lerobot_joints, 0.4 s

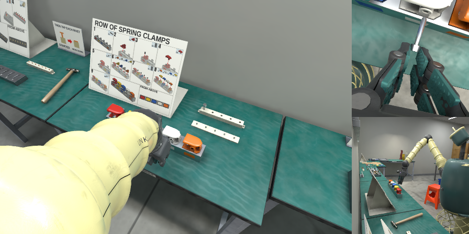R joints 163 39 3 132 -70 -33 31, 578 -333 67, 25 7 -97, 28 -96 0, 12. Torso joints 465. Base. Camera 377 -571 637, 48 42 -77, 67 -74 1
{"j1.pos": 163.3, "j2.pos": 39.3, "j3.pos": 2.6, "j4.pos": 132.4, "j5.pos": -69.9, "j6.pos": -33.0, "j7.pos": 31.3, "grip.pos": 11, "t1.pos": 465.0, "forward.pos": 0.0, "left.pos": 0.0, "turn_left.pos": 0.0}

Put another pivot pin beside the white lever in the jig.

{"j1.pos": 162.4, "j2.pos": 39.6, "j3.pos": 3.3, "j4.pos": 131.5, "j5.pos": -69.5, "j6.pos": -32.8, "j7.pos": 30.2, "grip.pos": 7, "t1.pos": 465.0, "forward.pos": 0.0, "left.pos": 0.0, "turn_left.pos": 0.0}
